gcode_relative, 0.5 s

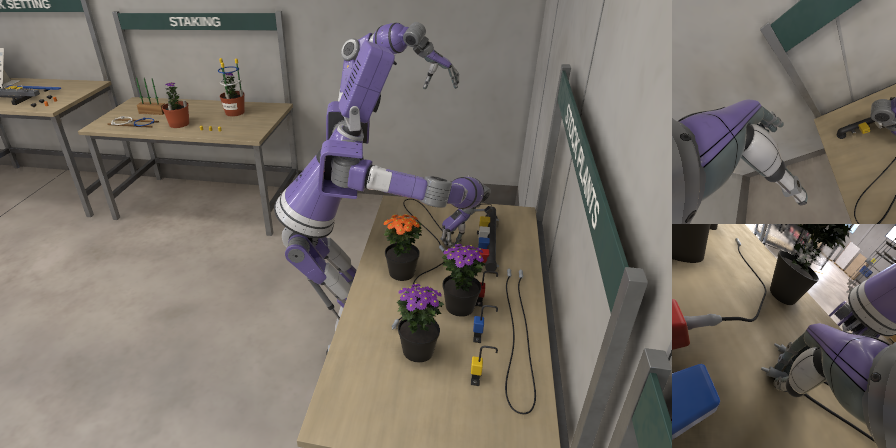R 465 -127 15, 4 -4 -100, -94 -33 -2, 9, tips 15 35 124, 24 58 126, 6 60 125, -10 40 63. L 430 223 526, 0 0 -100, -100 0 0, 96, tips 15 12 123, 21 -106 124, 4 -106 125, -13 -107 122. Base. Camera 134 -1840 1231, -6 84 -54, 100 4 -5

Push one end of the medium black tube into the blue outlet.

T1 G91 G1 X2.1 Y-4.7 Z28.0 A1.4 B-2.7 C7.8 S0.0
T1 M100 (middle) 0.1 -1.1 0.8
T1 M100 (ring) 0.0 0.1 -4.0
